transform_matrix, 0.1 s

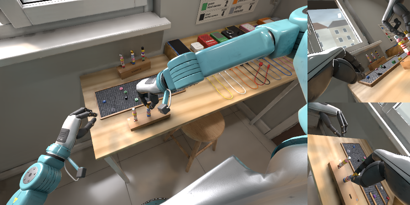R 444 -170 99, 0 -1 -100, 91 41 -1, 0, tips 16 35 124, 16 56 125, 6 45 62. L 519 21 55, 50 -64 -59, -54 30 -79, 2, tips 15 -38 124, 21 -55 125, 4 -56 125. Base. Camera 166 -36 522, 52 -29 -80, -49 -87 0
right matrix: -0.406 0.914 -0.005 0.444 0.914 0.406 -0.009 -0.170 -0.006 -0.008 -1.000 0.099; gripper: 0.000; thumb: 0.016 0.035 0.124; index: 0.016 0.056 0.125; middle: 0.006 0.045 0.062
left matrix: -0.680 -0.541 0.495 0.519 -0.707 0.302 -0.640 0.021 0.196 -0.785 -0.587 0.055; gripper: 0.002; thumb: 0.015 -0.038 0.124; index: 0.021 -0.055 0.125; middle: 0.004 -0.056 0.125
base: 0.000 0.000 0.000

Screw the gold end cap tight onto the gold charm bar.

right matrix: -0.250 0.968 -0.006 0.444 0.968 0.250 -0.008 -0.170 -0.006 -0.008 -1.000 0.099; thumb: 0.017 0.044 0.122; index: 0.018 0.049 0.123
left matrix: -0.680 -0.541 0.495 0.519 -0.707 0.302 -0.640 0.021 0.197 -0.785 -0.587 0.055; index: 0.021 -0.056 0.125
